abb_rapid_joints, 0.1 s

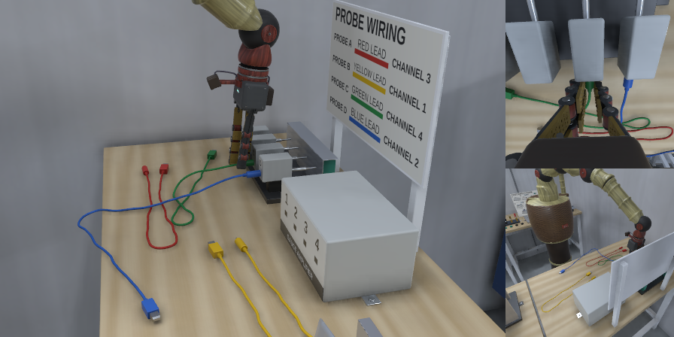R joints -5 74 15 39 3 60 16, 785 78 67, -14 3 -99, -22 -98 0, 12. Torso joints 411. Camera 324 -892 515, 41 82 -40, 89 -45 0
MoveAbsJ [-4.8,74.0,14.9,38.9,2.9,59.6,16.0], vmax, fine, tool0;
g_MoveTo 12.3;
Set_torso [410.8];

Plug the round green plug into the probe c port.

MoveAbsJ [-4.6,75.3,13.8,37.1,2.4,59.7,16.2], vmax, fine, tool0;
g_MoveTo 0.0;
